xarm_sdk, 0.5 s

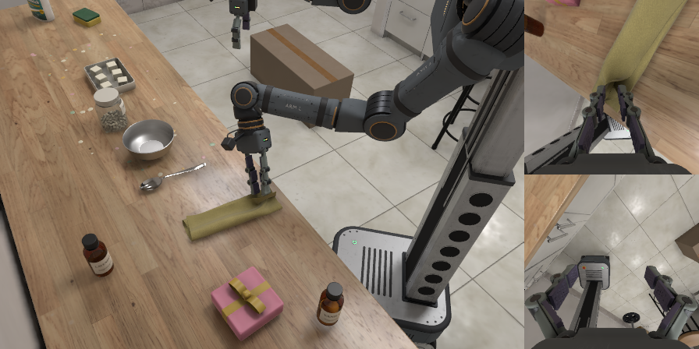R 642 -216 1065, 0 0 -100, 0 -100 0, 106. L 472 273 952, -27 51 -82, 85 -28 -45, 22. Camera 323 967 1768, 14 -66 -73, -98 -22 1
right.set_servo_cartesian([641.5, -216.3, 1064.9, 180.0, 0.1, 0.0])
right.set_gripper_position(850)
left.set_servo_cartesian([471.8, 272.8, 952.0, -151.3, -21.0, 60.7])
left.set_gripper_position(173)

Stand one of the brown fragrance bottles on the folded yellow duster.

right.set_servo_cartesian([641.7, -216.9, 1064.6, 180.0, 0.1, 0.0])
left.set_servo_cartesian([504.9, 270.9, 1008.1, -155.2, -25.7, 56.9])
left.set_gripper_position(252)
